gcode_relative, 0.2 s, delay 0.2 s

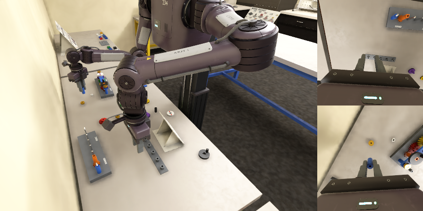R 515 -289 132, 0 0 -100, -77 -64 0, 17. L 430 344 211, 0 0 -100, 0 -100 0, 28. Base. Camera 574 739 699, -40 -69 -60, -87 50 0

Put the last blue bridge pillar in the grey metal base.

T1 G91 G1 X-0.8 Y12.4 Z3.4 A0.1 B-0.1 C-0.2 S0.0
